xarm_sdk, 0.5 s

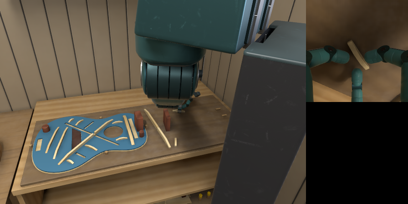R 306 -527 24, 0 0 -100, 53 85 0, 27, tips 0 -22 136, 19 11 137, -19 11 136. Base. Camera -124 366 665, 47 -71 -52, -83 -56 0
arm.set_servo_cartesian([306.5, -527.4, 24.1, 180.0, 0.0, 147.9])
arm.set_gripper_position(158)
arm.move_thumb(0.0, -22.3, 136.2)
arm.move_index(19.0, 11.0, 136.8)
arm.move_middle(-18.9, 10.9, 136.4)
base.move(0.0, 0.0, 0.0)

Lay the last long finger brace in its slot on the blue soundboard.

arm.set_servo_cartesian([306.5, -527.5, 14.9, 180.0, 0.1, 147.9])
arm.set_gripper_position(117)
arm.move_thumb(0.0, -16.3, 136.2)
arm.move_index(14.0, 8.0, 136.8)
arm.move_middle(-14.9, 8.9, 136.4)
